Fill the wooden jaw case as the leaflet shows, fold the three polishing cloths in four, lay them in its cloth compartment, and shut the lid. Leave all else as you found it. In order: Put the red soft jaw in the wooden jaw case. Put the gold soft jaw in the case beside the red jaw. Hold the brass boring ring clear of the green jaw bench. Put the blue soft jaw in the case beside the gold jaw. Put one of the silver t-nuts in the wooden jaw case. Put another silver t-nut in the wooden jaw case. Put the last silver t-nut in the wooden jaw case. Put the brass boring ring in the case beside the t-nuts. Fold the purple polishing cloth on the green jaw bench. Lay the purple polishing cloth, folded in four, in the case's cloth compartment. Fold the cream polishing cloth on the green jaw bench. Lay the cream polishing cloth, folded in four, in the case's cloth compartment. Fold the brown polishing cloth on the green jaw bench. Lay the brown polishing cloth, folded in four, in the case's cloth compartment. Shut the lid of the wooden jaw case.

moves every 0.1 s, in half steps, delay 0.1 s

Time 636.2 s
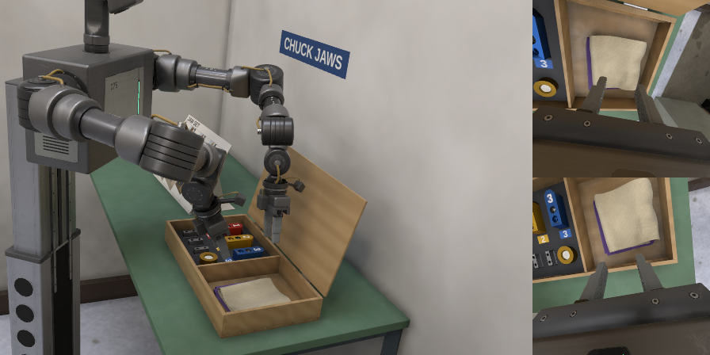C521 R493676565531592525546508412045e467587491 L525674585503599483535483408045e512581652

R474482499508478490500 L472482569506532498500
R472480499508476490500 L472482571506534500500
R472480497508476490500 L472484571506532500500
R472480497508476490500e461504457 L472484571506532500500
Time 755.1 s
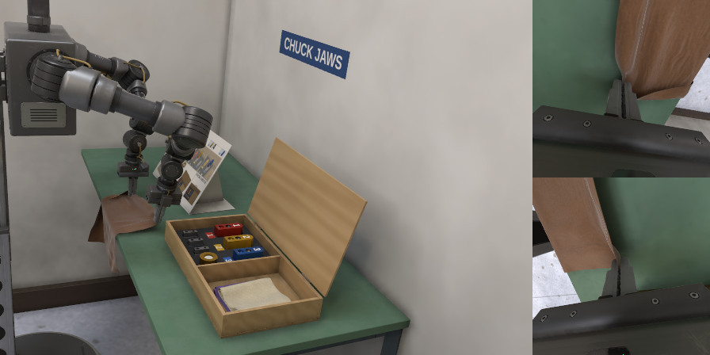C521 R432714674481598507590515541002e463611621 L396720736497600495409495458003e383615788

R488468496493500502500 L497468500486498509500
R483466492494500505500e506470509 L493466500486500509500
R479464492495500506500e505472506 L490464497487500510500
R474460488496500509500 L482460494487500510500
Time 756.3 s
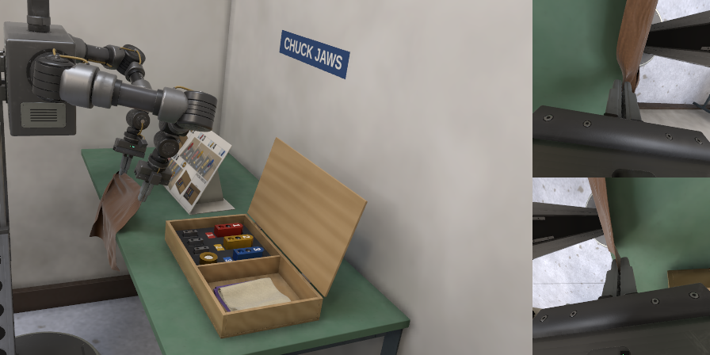C521 R419692668466594500586531539002e465599618 L387698732480594474413470460003e377602798

R465462484498500513500 L468458486492500511500
R463466483495502514500 L466462485492500511500
R460468483495500514500 L465464484493500512500
R460472483494500515500 L463468483492500514500
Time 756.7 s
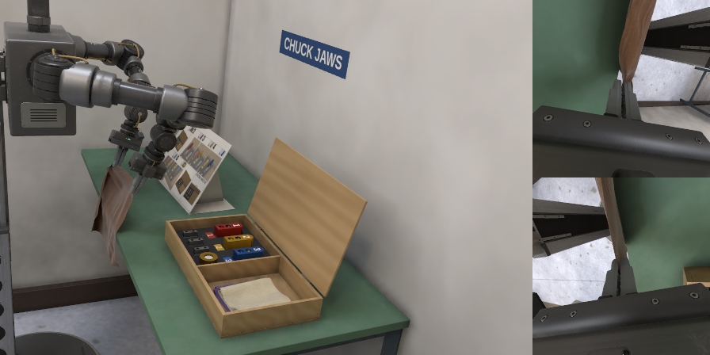C521 R412685665459591499584539539002e466596616 L381690729474591469416462461003e375598800

R459474482494500515500 L462470481492500517500
R460474480494500515500 L460472483492500517500
R459474482494500515500 L460472483494500515500
R459474482494500515500 L459472482494500515500
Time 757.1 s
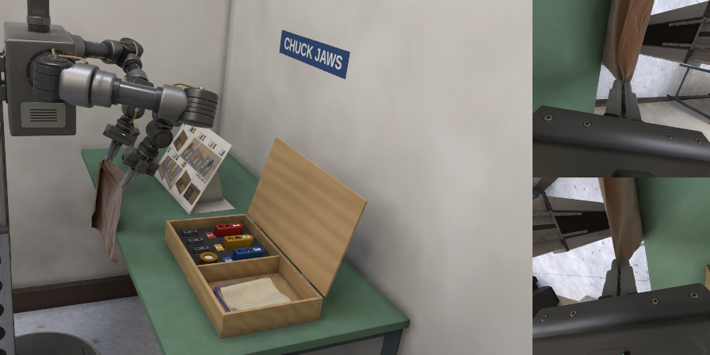C521 R405680662451587496580547537002e466596615 L374684726465587464420453463003e374596801

R459474482492500514500 L462474481492500514500
R463476483493500512500e500498500 L465476484492500514500
R469480484494500511500e500498500 L471480486493500512500
R477486490496500509500e500498500 L477484490496500509500
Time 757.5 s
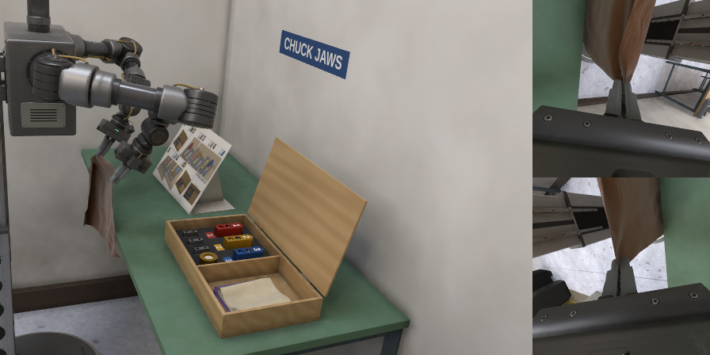C521 R397675658442581491575557534002e466596614 L366679723457581460425443466003e373596802

R485490494497500508500 L485490494498500506500
R492494497 L491494496
hold
hold
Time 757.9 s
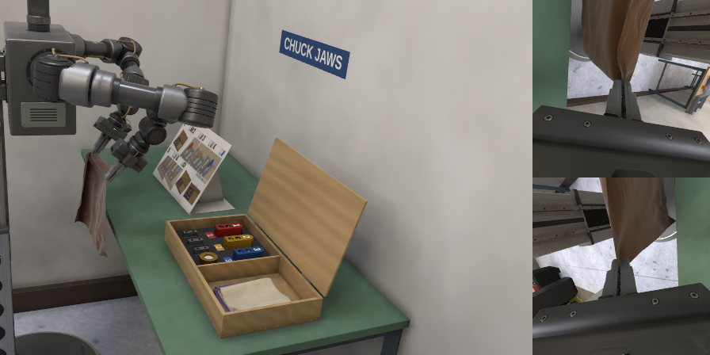C521 R394673657439579490573560533002e466596614 L364677722454579459427440466003e373596802

L500500500
hold
hold
hold
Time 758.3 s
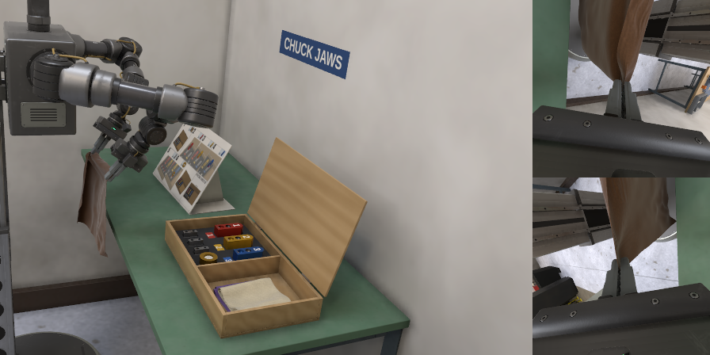C521 R394673657439579490573560533002e466596614 L364677721454579459427440466003e373596802

hold
hold
hold
hold
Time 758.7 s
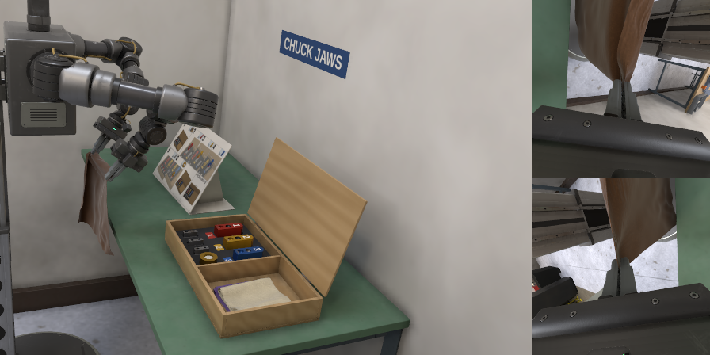C521 R394673657439579490573560533002e466596614 L364677721454579459427440466003e373596802

hold
hold
hold
hold
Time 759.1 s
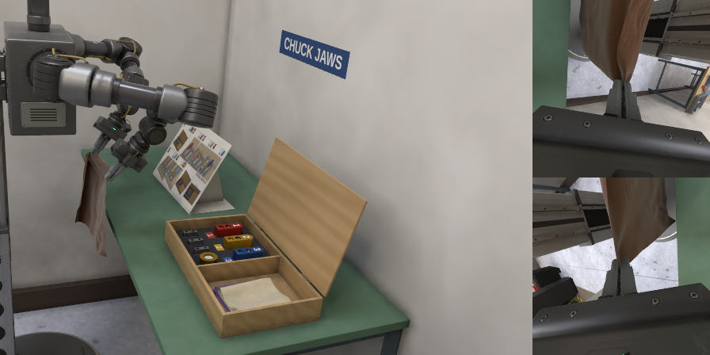C521 R394673657439579490573560533002e466596614 L364677721454579459427440466003e373596802

hold
hold
hold
hold
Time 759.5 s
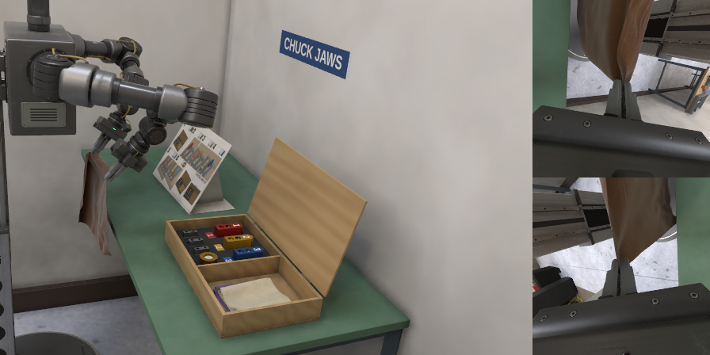C521 R394673657439579490573560533002e466596614 L364677721454579459427440466003e373596802

hold
hold
hold
hold
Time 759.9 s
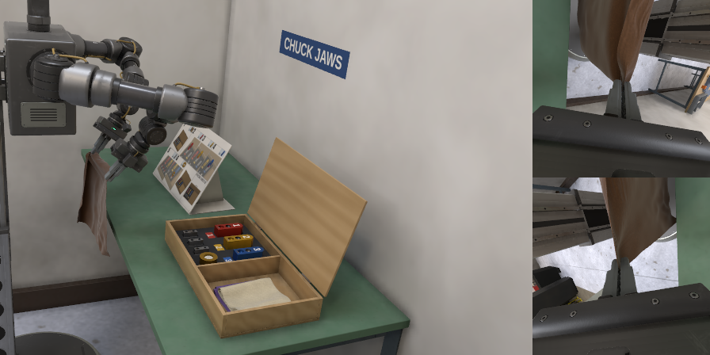C521 R394673657439579490573560533002e466596614 L364677721454579459427440466003e373596802

hold
hold
hold
hold
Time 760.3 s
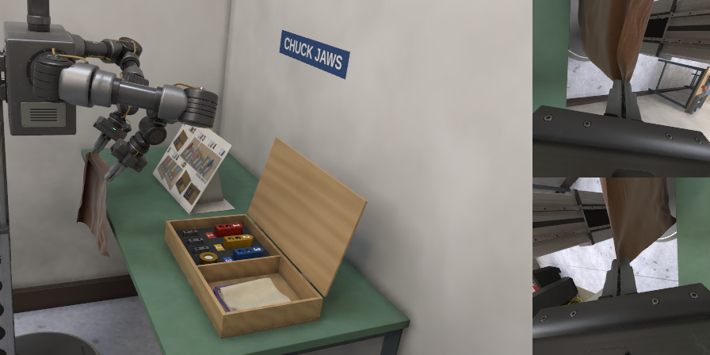C521 R394673657439579490573560533002e466596614 L364677721454579459427440466003e373596802

hold
hold
R498506499 L500504500
R498512499 L500512500
R498526499503500500500 L500522500
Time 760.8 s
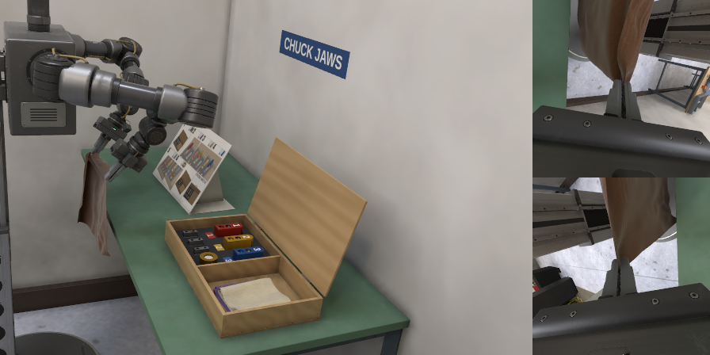C521 R394673657439579490573560533002e466596614 L364677721454579459427440466003e373596802

R501536498504502498500 L500530500500500497500
R500548497504502498500 L501540498
R500554497502502497500 L500548497501498496500e499532494
R498556499505502496500 L500552497501498496500e500532493
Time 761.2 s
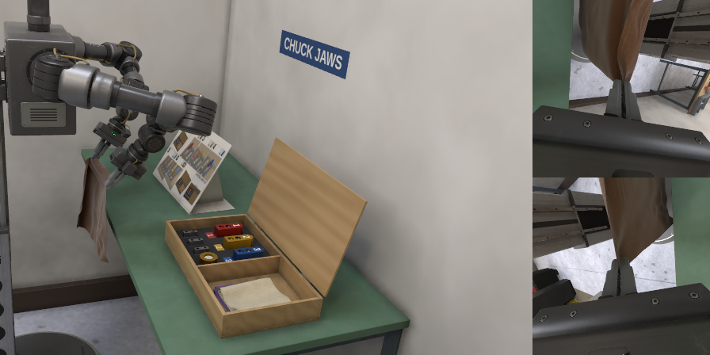C521 R394681656440580492573559534002e466601613 L364684721455579459427441467003e373600801

R498558499505502496500 L498554499501498496500e499530494
R498558499505502496500 L500554500499500494500e498532493
R498556499504500495500 L498554499501500496500e495536494
R500554500504500495500 L501550498502500494500
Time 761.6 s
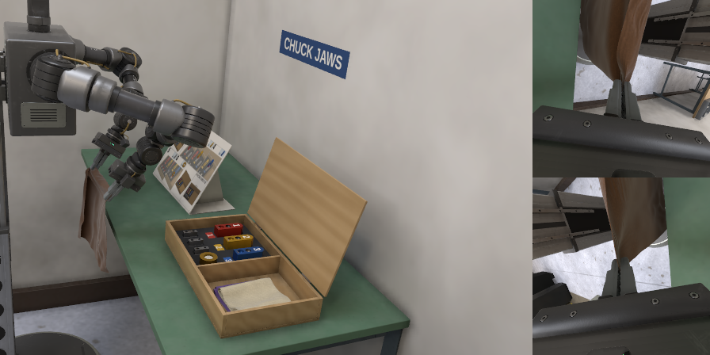C521 R394691656442581495575556535002e464608612 L364694721458581459425443466003e373606800

R502550501504500495500 L501548498502498494500
R506544502504502495500 L503544500
R506540502 L503540502501498496500
R508538503504500495500 L503536502502500494500
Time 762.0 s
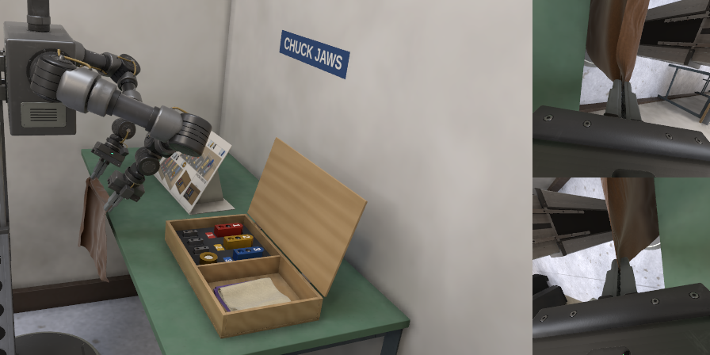C521 R394700657444583497577553536002e462615612 L364703721460582459424446465003e372612798

R508538503504500495500 L505534504
R509536504502500494500 L506534502504500495500
R508536503501500496500 L506534502504500495500
R508536503502500494500 L506534502502500494500
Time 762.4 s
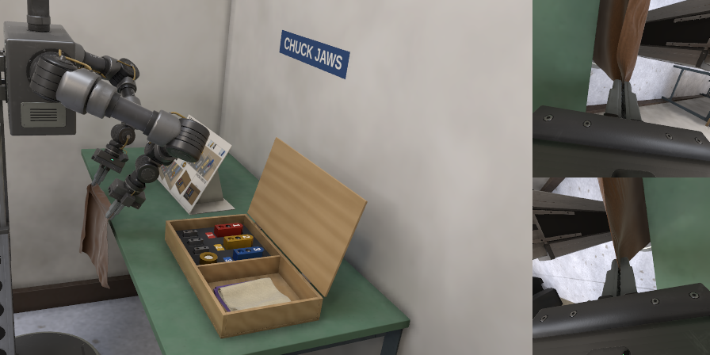C521 R396708657446584498578551536002e461619612 L365709721463584460422449464003e371616797

R508536503 L503534502502500494500
R509532504504500495500 L508532503
R511526506501500496500 L508526503504500495500
R515520506502500494500 L511520506
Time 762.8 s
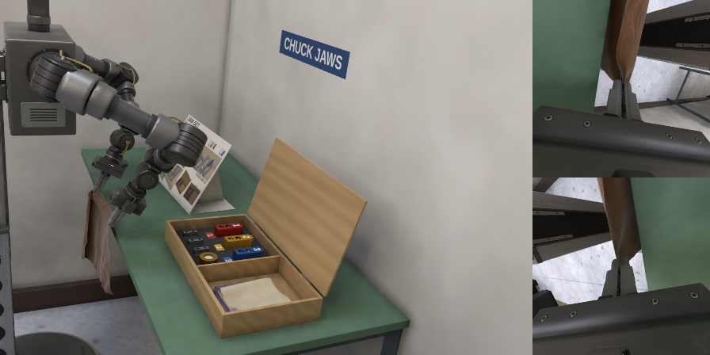C521 R397714658449586499580548537002e459622613 L366715722466585461421451463003e371620796

R517514508501500496500 L512514507504502495500
R518510509501500496500e502494514 L517510508505502496500
R518506509499498494500 L517506508505502496500
R520506510 L518504509505500496500
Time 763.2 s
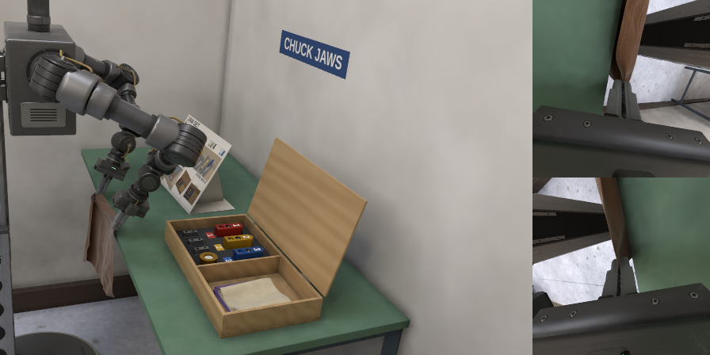C521 R400717659451587499581545537002e459623614 L368718723467587464419454463003e372621795

R520506507499498494500 L518504509
R518506509 L518504509505502496500
R518504509499500494500 L518502509
R520502507499500494500 L518502509505502496500
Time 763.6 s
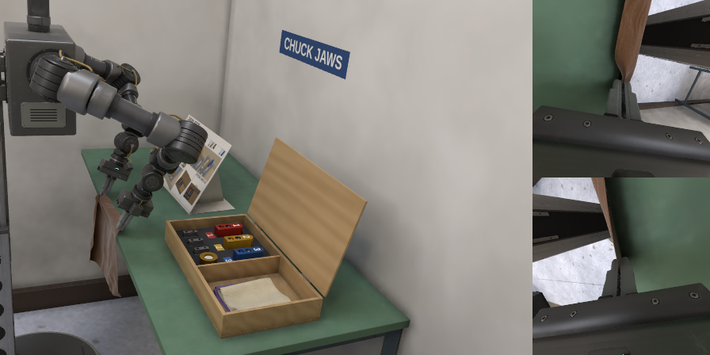C521 R404718661454589498582543538002e459622617 L372719725469589467418457462003e373621794

R521502508500500493500 L520500507504500495500
R520500510502498494500 L517500508504500495500
R520500510502498494500 L518500509504500495500
R520500510 L518500509
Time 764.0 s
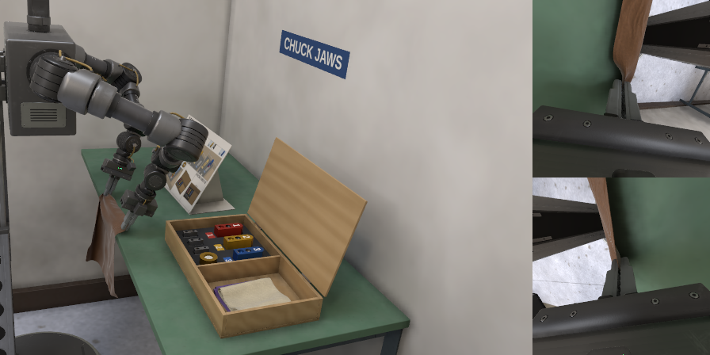C521 R408718663457590498583540539002e460621618 L375719726471590469417460462003e375620793

R520500510499500494500 L521500508505502496500
R520500510499500494500 L520500507e515488494
R518500509500500493500 L518500509504502495500
R518500506 L514500508502500497500
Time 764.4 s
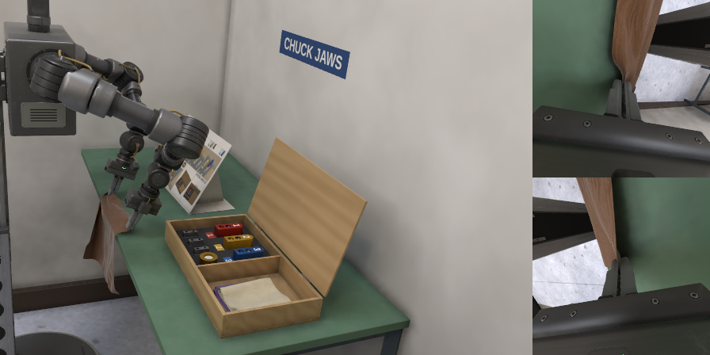C521 R411718665460592498584537539002e460619620 L379719728473592471416463461003e376619792

R515498506501500496500 L512500507502500497500
R512498507501498496500 L509498504
R509500504 L508500503501500498500
L504500501501500498500
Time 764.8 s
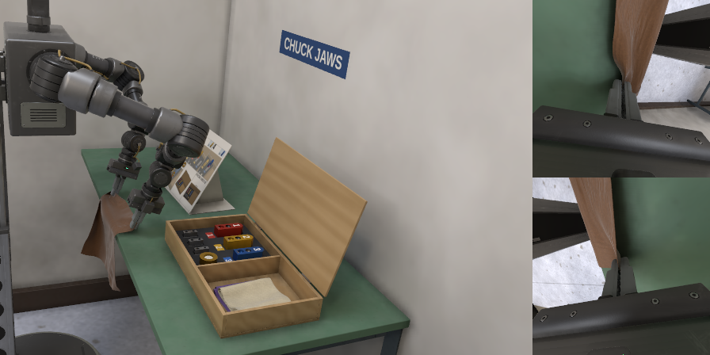C521 R414718666463593499585535540002e460618621 L381719729474593472415465461003e377617792

hold
hold
hold
hold
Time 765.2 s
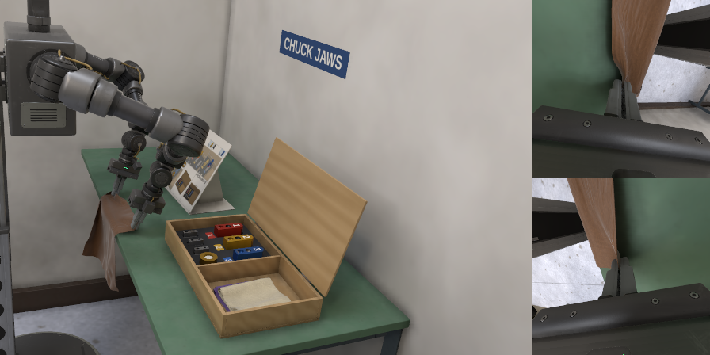C521 R415718666463593498585534540002e460618621 L382719729475593473415465461003e378617792

hold
hold
hold
hold
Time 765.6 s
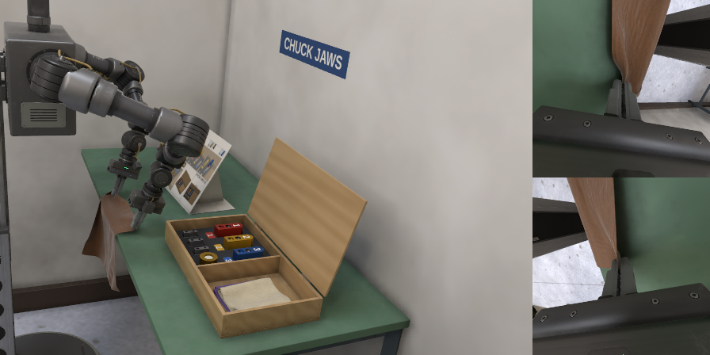C521 R415718666463593498585534540002e460618621 L382719729475593473415465461003e378617792

hold
hold
hold
hold
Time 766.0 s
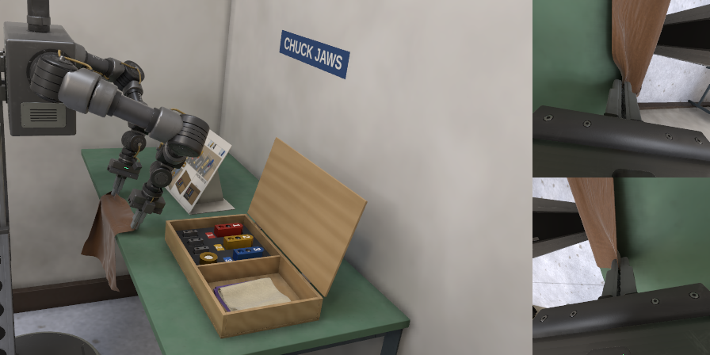C521 R414718666463593498585534540002e460618621 L382719729475593473415465461003e378617792

hold
hold
hold
hold
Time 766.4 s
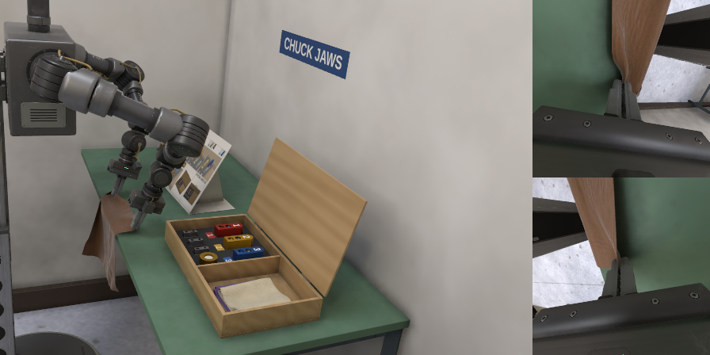C521 R415718666463593498585534540002e460618621 L382719729475593473415465461003e378617792

hold
hold
hold
hold
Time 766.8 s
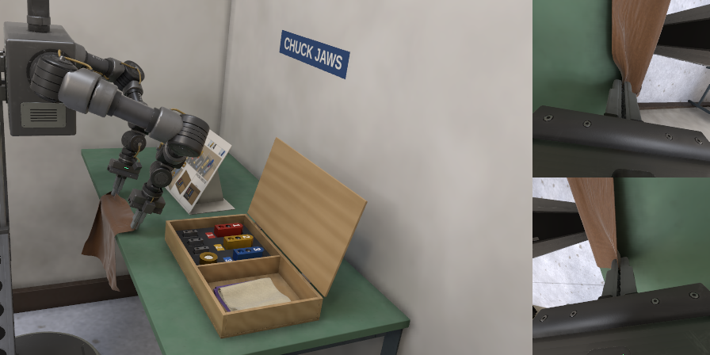C521 R415718666463593498585534540002e460618621 L382719729475593473415465461003e378617792

hold
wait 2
R502498501
R505498504501500498500 L502500501501500498500
R511498506501500496500 L502498501502500497500
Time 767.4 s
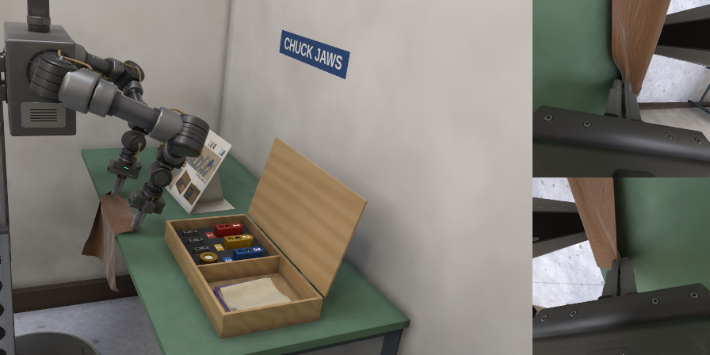C521 R415718666463593499585534540002e460618621 L382719729475593473415465461003e378617792

R515498506502502494500 L502498501504500495500
R520498510502502494500 L502498501503500492500
R523496512503500492500 L503500500504500491500
R525496514503500492500 L504500501504500491500
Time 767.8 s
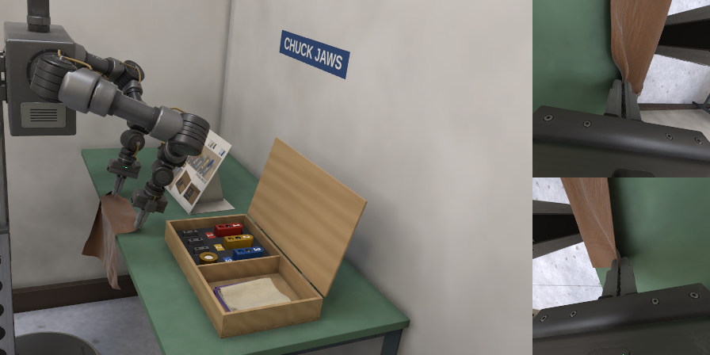C521 R418718667466594500586531539002e461617621 L382719729478594475413469460003e377617792

R526496512503500492500 L506500502504500491500
R526496512503500492500 L509498504506500492500
R526496512503500492500 L514498505505500494500
R525496514503500492500 L518498506505500494500
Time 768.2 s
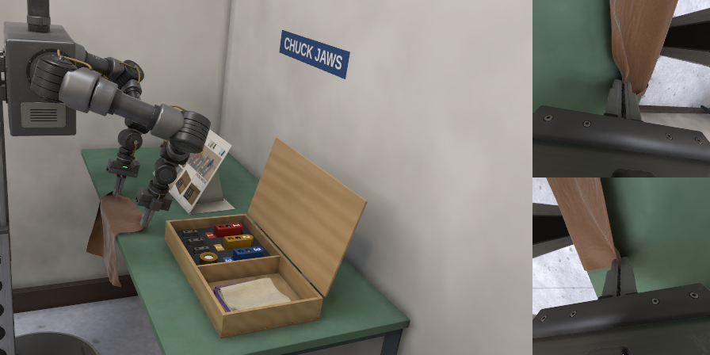C521 R422717670471596502588526540002e461615622 L383719730483596478412475459003e377617793

R528498513502500494500 L520500510504500495500
R528498513502500494500 L520500510504500495500
R528498513500500493500 L520500510504500495500
R528498513500500493500 L521498508504500495500
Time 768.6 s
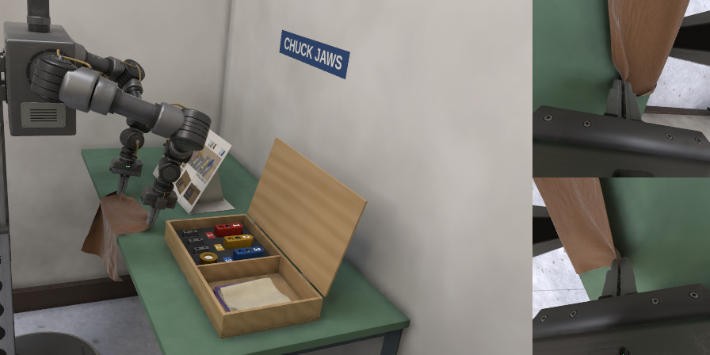C521 R427716672475597503589522541002e461614623 L387719731487597480411479459003e378616792

R528498513500500493500 L521498508
R528498513502500494500 L520498510504500498500
R528498513502500494500 L520500510505500496500
R528496513502500494500 L521500508
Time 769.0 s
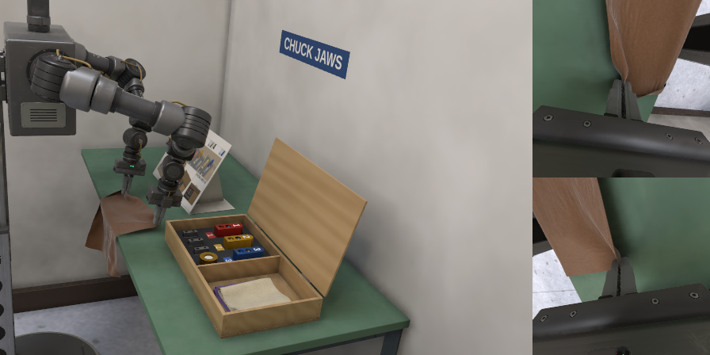C521 R433716675479598503589518541002e461613624 L391719733489598482411482458003e379615792

R528496513500500493500 L521500508504500495500
R526498512 L517498508
R520500510501500496500 L514498508502502497500
R515500506 L509500504
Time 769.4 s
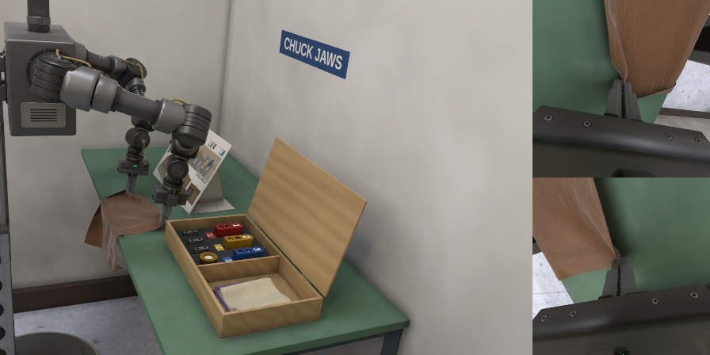C521 R437716677482598504590515541002e462611626 L394719735491598484410485458003e380614791

R511498506500500497500 L506500502501500498500
hold
hold
hold
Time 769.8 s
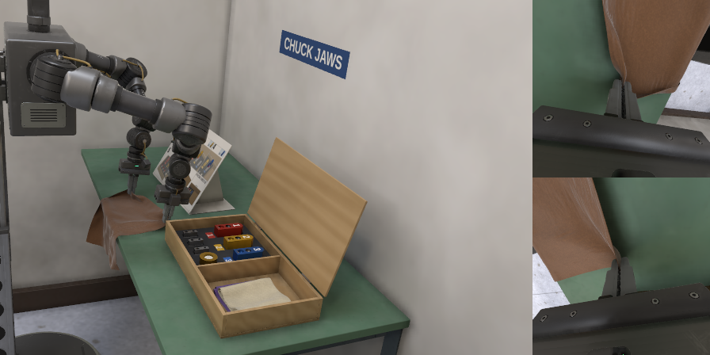C521 R439716678483599503590514541002e461611627 L396719735492598485410486458003e380614791

L500500500
hold
hold
hold
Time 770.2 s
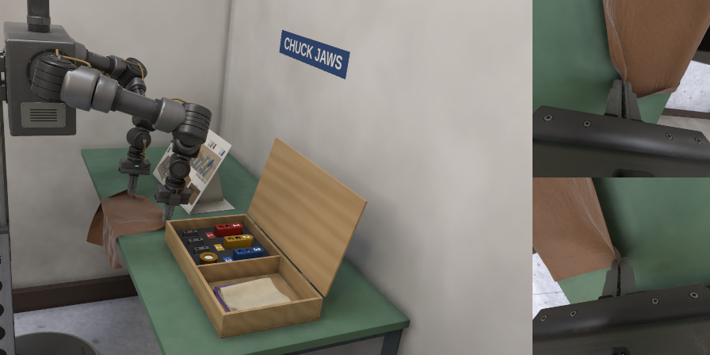C521 R439716678483599503590514541002e461611627 L396719735492598485410486458003e380614791

hold
hold
hold
hold
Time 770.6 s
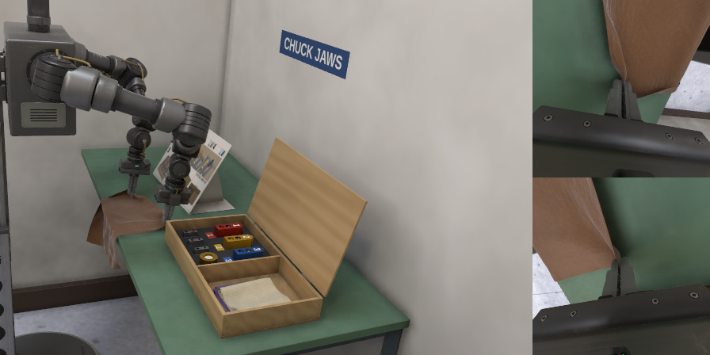C521 R439716678483599503590514541002e461611627 L396719735492598485410486458003e380614791

hold
hold
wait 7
R502500501 L502500501
R505498504 L503500502
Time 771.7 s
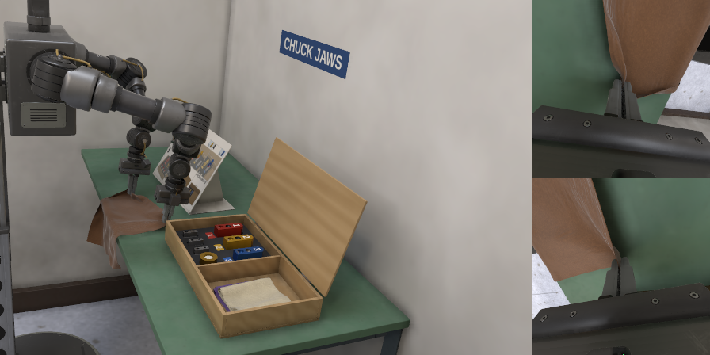C521 R439716678483599503590514541002e461611627 L396719735492598485410486458003e380614791

R508498506 L506500505
R514496508 L511498506
R517496510500498500500 L514498508
R520494513 L516498509
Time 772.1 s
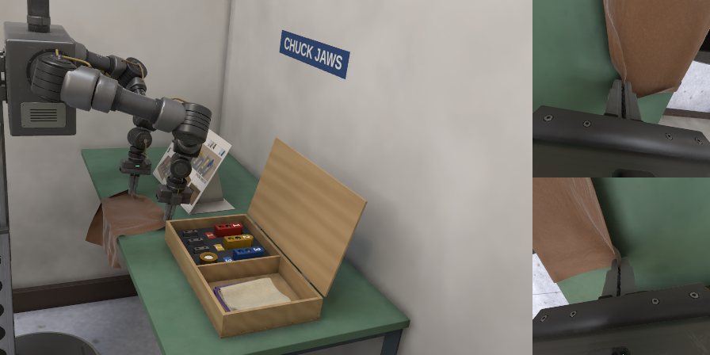C521 R441715679483599503590514541002e461610628 L397719736492598485410486458003e380614791

R522494514 L517500510
R521494516 L517500510
R521494516501500498500 L519498512
R521494516 L519498512
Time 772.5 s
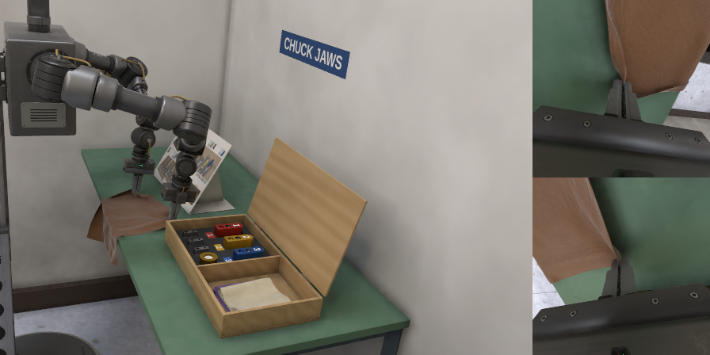C521 R445714681483599503590514541002e461609630 L400718738492598485410486458003e381613791

R520492513 L519496512
R520490513502500501500 L519496512
R519486512 L519494512498502499500
R518484513 L519492512
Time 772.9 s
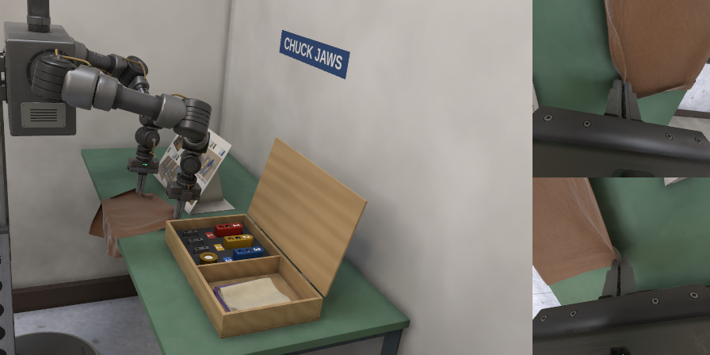C521 R448713684483599504590514542002e461608632 L403718740492598485410486458003e381612791

R518482513503500500500 L519490512498500499500
R516482512 L517490510
R514482511 L517492510498498499500
R516480509502500501500 L518492509
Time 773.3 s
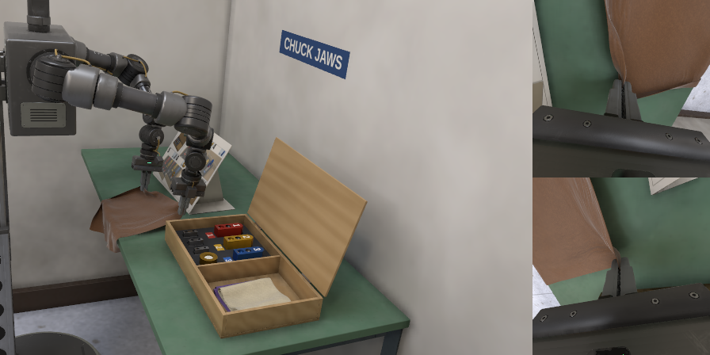C521 R452710686483598505590513542002e461606632 L407716742492598484410486459003e382610791

R516480512 L517492510498500499500
R516480512502500501500 L516492509
R513484510502500501500 L514492508498500499500
R510486507 L512494507
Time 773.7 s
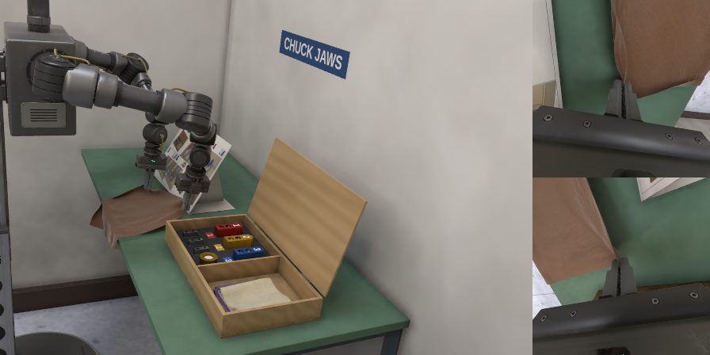C521 R455706688482598506590514542002e462604633 L410715744493598483410486459003e382609792

R509490504 L508496503498500499500
R506492505 L503498502
L502498501
hold
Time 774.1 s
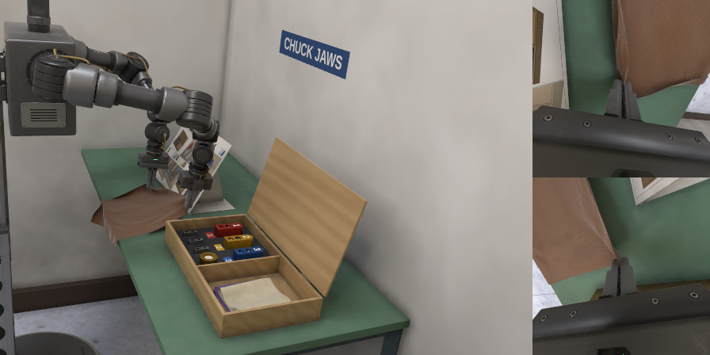C521 R456704690482598506590514542002e462602634 L412714745493598482410486459003e382608792

hold
hold
hold
R501500498
